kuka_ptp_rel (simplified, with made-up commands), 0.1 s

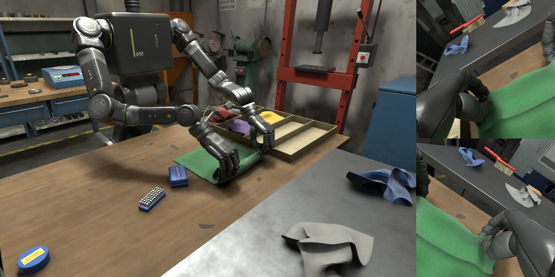R joints 40 14 -41 70 18 -50 35, 624 -88 847, 14 18 -97, 99 6 15, 0, tips 16 43 122, 22 58 126, 4 56 126, -12 50 122, -28 52 110. L joints 41 15 -44 70 19 -49 39, 622 84 847, 14 -18 -97, -99 5 -15, 1, tips 18 -45 121, 20 -62 126, 3 -60 126, -13 -54 122, -27 -55 110. Torso joints 370. Base. Camera 1051 -616 1272, -64 64 -42, 71 70 -2

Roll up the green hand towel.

R: PTP_REL {A1 -2.46, A2 0.68, A3 0.43, A4 2.83, A5 -3.58, A6 1.90, A7 1.76}
L: PTP_REL {A1 -2.52, A2 0.59, A3 0.58, A4 2.86, A5 -4.27, A6 1.55, A7 2.23}
L: GRIP(0.0)
L: SET_ring({ring_x 0.0, ring_y 1.1, ring_z -0.4})
